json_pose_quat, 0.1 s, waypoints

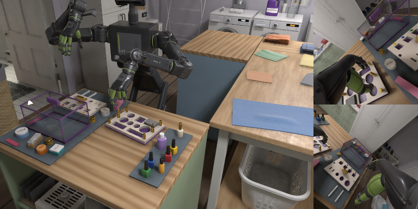R 474 -132 286, 0 0 -100, 100 0 0, 96, tips 15 -12 123, 21 106 124, 4 106 125, -13 107 122, -28 104 102. L 588 164 106, 0 0 -100, -96 29 0, 55, tips 15 -12 124, 23 -82 125, 7 -82 125, -10 -41 66, -22 -39 59. Base. Camera 1535 667 698, -82 -27 -50, -32 95 1
{"right": {"position": [0.474, -0.132, 0.286], "rotation": [0.001, -0.707, -0.707, 0.002], "gripper": 0.096, "thumb": [0.015, -0.012, 0.123], "index": [0.021, 0.106, 0.124], "middle": [0.004, 0.106, 0.125], "ring": [-0.013, 0.107, 0.122], "little": [-0.028, 0.104, 0.102]}, "left": {"position": [0.588, 0.164, 0.106], "rotation": [0.000, 0.598, -0.802, -0.003], "gripper": 0.055, "thumb": [0.015, -0.012, 0.124], "index": [0.023, -0.082, 0.125], "middle": [0.007, -0.082, 0.125], "ring": [-0.010, -0.041, 0.066], "little": [-0.022, -0.039, 0.059]}, "base": [0.000, 0.000, 0.000]}

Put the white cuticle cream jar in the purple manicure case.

{"right": {"position": [0.474, -0.132, 0.287], "rotation": [0.001, -0.707, -0.707, 0.001]}, "left": {"position": [0.583, 0.105, 0.098], "rotation": [-0.003, 0.596, -0.803, 0.001], "gripper": 0.058, "thumb": [0.015, -0.010, 0.124], "middle": [0.007, -0.083, 0.125], "ring": [-0.010, -0.041, 0.065]}}
